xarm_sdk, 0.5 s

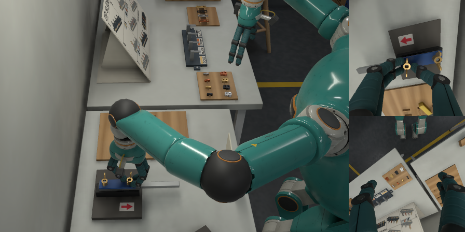R 368 -53 242, 0 0 -100, 0 100 0, 126, tips 0 -75 146, 12 74 147, -12 74 147. L 480 426 72, 0 0 -100, 96 27 0, 12, tips 0 16 145, 12 -13 147, -12 -13 147. Camera 79 996 971, 32 -65 -69, -88 -47 3
right.set_servo_cartesian([368.2, -53.4, 241.6, 180.0, 0.0, 179.9])
right.set_gripper_position(850)
right.move_thumb(0.0, -74.9, 145.6)
right.move_index(11.5, 73.6, 146.7)
right.move_middle(-11.5, 73.6, 146.7)
left.set_servo_cartesian([480.2, 426.1, 72.2, -180.0, 0.2, 105.7])
left.set_gripper_position(82)
left.move_thumb(0.0, 16.3, 145.2)
left.move_index(11.5, -13.0, 146.7)
left.move_middle(-11.5, -12.8, 146.6)

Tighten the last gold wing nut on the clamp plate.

right.set_servo_cartesian([368.2, -53.6, 241.6, 180.0, 0.0, 179.9])
left.set_servo_cartesian([480.2, 426.0, 72.5, -180.0, 0.2, 105.7])
left.set_gripper_position(0)
left.move_thumb(0.0, 4.6, 141.7)
left.move_index(11.5, -3.0, 144.5)
left.move_middle(-11.5, -3.5, 144.3)
